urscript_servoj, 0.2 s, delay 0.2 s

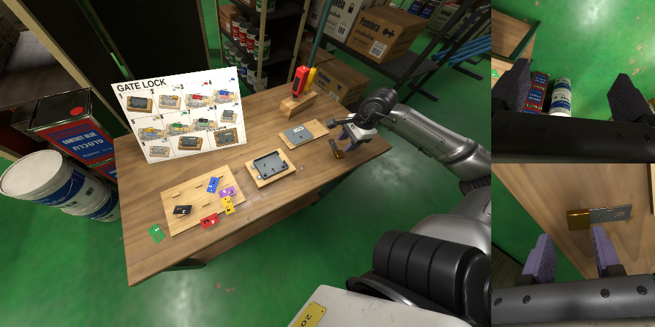R joints 121 112 -116 116 -98 98 -54, 274 -588 98, 0 1 -100, 86 -50 -1, 45. L joints 137 5 51 117 35 91 41, 46 519 444, 0 0 -100, 0 100 0, 94. Torso joints 306. Base. Head -39 58. Camera 213 -44 581, 41 -34 -85, -64 -77 0
servoj([2.1181, 1.9526, -2.0328, 2.0197, -1.7166, 1.7054, -0.9386]) # right
rq_move(133) # right
servoj([2.3851, 0.0920, 0.8943, 2.0354, 0.6158, 1.5842, 0.7116]) # left
rq_move(0) # left
set_torso([0.306])
set_base([0.000, 0.000, 0.0000])
set_head([-0.6892, 1.0136])

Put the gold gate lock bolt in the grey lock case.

servoj([2.1176, 1.9757, -2.1495, 1.9513, -1.7890, 1.5843, -0.9560]) # right
servoj([2.3844, 0.0918, 0.8944, 2.0366, 0.6156, 1.5832, 0.7110]) # left
set_base([0.000, 0.000, 0.0002])
